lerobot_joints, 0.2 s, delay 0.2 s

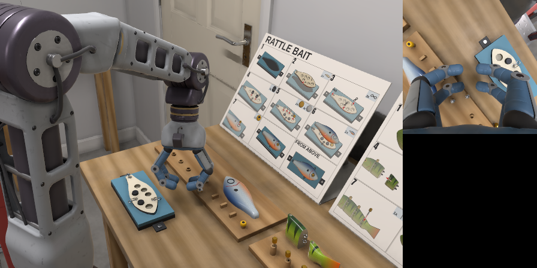R joints -29 -3 120 -8 79 -114, 599 116 53, -18 -25 -95, -82 57 1, 20, tips 18 -18 130, 18 18 131, -18 18 131, -18 -18 131. Torso joints 175. Camera 292 -506 589, 43 75 -50, 87 -49 0
{"j1.pos": -28.7, "j2.pos": -2.7, "j3.pos": 120.3, "j4.pos": -7.7, "j5.pos": 78.9, "j6.pos": -113.8, "grip.pos": 16, "thumb_x.pos": 18.4, "thumb_y.pos": -18.0, "thumb_z.pos": 130.4, "index_x.pos": 18.4, "index_y.pos": 17.8, "index_z.pos": 130.9, "middle_x.pos": -18.4, "middle_y.pos": 18.1, "middle_z.pos": 130.7, "ring_x.pos": -18.4, "ring_y.pos": -18.2, "ring_z.pos": 130.6, "t1.pos": 175.3}

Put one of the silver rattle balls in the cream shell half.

{"j1.pos": -26.7, "j2.pos": 2.7, "j3.pos": 117.4, "j4.pos": -10.9, "j5.pos": 76.8, "j6.pos": -118.9, "grip.pos": 15, "thumb_x.pos": 18.4, "thumb_y.pos": -18.0, "thumb_z.pos": 130.4, "index_x.pos": 18.4, "index_y.pos": 17.9, "index_z.pos": 130.8, "middle_x.pos": -18.4, "middle_y.pos": 18.5, "middle_z.pos": 130.8, "ring_x.pos": -18.4, "ring_y.pos": -18.1, "ring_z.pos": 130.7, "t1.pos": 175.3}
